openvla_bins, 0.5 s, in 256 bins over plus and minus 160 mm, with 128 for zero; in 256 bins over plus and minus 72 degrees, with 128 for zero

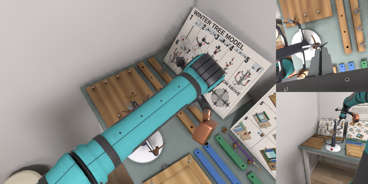R 124 31 825, -20 35 92, 86 -39 34, 3. Base. Camera 925, 0 -58 -81

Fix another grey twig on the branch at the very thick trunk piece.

98 202 96 127 133 127 0 128 128 128
